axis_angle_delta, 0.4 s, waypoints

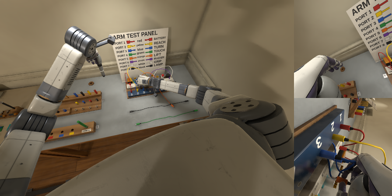R 682 -279 76, 81 -28 -51, 33 94 1, 2, tips 17 34 107, 18 56 109, 7 45 63, -10 43 56, -22 41 51. L 625 -13 356, 0 0 -100, -100 0 0, 96, tips 15 12 123, 21 -106 124, 4 -106 125, -13 -107 122, -28 -104 102. Base. Camera 111 -32 741, 48 -25 -84, -46 -89 0

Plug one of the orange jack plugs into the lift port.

right position: 0.1 0.0 1.2; rotation: 0.59 -0.68 0.43 0.1; gripper: 0.0; thumb: 0.1 0.4 -0.1; index: 0.1 -0.4 -0.2; middle: 0.0 -0.1 0.3; ring: 0.0 -0.1 0.1; little: 0.1 0.0 0.2
left position: 0.0 0.0 0.0
base: 0.0 0.0 0.0
